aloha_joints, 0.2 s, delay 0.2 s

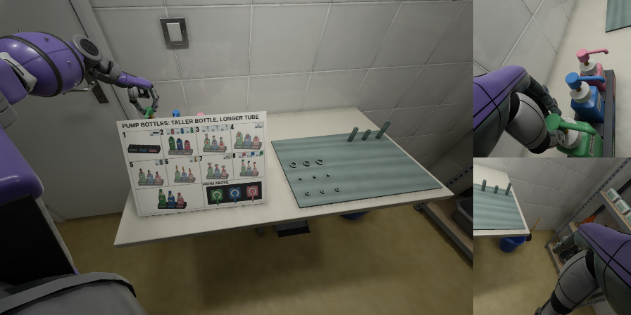R joints 94 84 -39 109 -96 89 -157, 438 -400 408, 0 0 -100, 100 0 0, 96, tips 15 -12 123, 21 106 124, 4 106 125, -13 107 122. L joints 94 89 -81 57 123 -59 -50, 410 646 209, 0 -4 -100, -99 14 0, 17, tips 14 -28 124, 23 -60 125, 6 -60 124, -10 -43 56. Torso joints 470. Base. Head 37 46. Camera 132 48 560, 56 42 -71, 60 -80 0
[1.649, 1.556, -1.409, 0.986, 2.152, -1.024, -0.875, 0.18, 0.014, -0.028, 0.124, 0.023, -0.060, 0.125, 0.006, -0.060, 0.124, -0.010, -0.043, 0.056, 1.648, 1.462, -0.687, 1.906, -1.671, 1.549, -2.738, 1.00, 0.015, -0.012, 0.123, 0.021, 0.106, 0.124, 0.004, 0.106, 0.125, -0.013, 0.107, 0.122, 0.470, 0.000, 0.000, 0.000, 0.648, 0.797]

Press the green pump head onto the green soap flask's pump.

[1.643, 1.551, -1.415, 0.977, 2.160, -1.021, -0.885, 0.03, 0.017, -0.052, 0.115, 0.021, -0.046, 0.120, 0.006, -0.051, 0.121, -0.010, -0.043, 0.056, 1.651, 1.458, -0.686, 1.906, -1.674, 1.554, -2.736, 1.00, 0.015, -0.012, 0.123, 0.021, 0.106, 0.124, 0.004, 0.106, 0.125, -0.013, 0.107, 0.122, 0.469, 0.000, 0.000, 0.000, 0.647, 0.796]
